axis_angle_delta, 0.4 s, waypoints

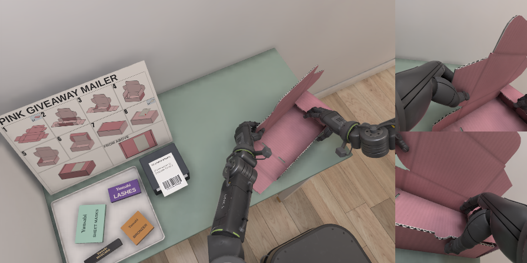R 517 -26 841, 26 19 -95, 96 -1 27, 71, tips 11 -2 105, 18 82 106, 3 82 105, -11 73 101, -23 77 91. L 572 149 892, 11 -84 -54, -99 -9 -7, 0, tips 13 -32 104, 18 -42 105, 4 -41 105, -10 -39 102, -24 -40 92. Base. Camera 296 489 1738, 38 -17 -91, -43 -90 0

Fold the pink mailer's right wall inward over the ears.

right position: -0.4 -2.8 1.0; rotation: 0.54 -0.82 -0.19 13.5; gripper: 7.6; thumb: 0.2 -0.5 0.0; index: 0.0 0.0 0.0; middle: 0.0 0.0 0.0; ring: 0.0 -0.2 0.0; little: 0.0 0.1 0.0
left position: -0.1 0.0 -0.3; rotation: 0.67 0.74 0.06 0.4; thumb: 0.0 -3.6 -2.2; index: -0.3 2.4 -1.4; middle: 0.0 1.0 -0.6; ring: 0.0 0.4 -0.2; little: 0.0 0.0 0.0
base: 0.1 -0.1 0.0
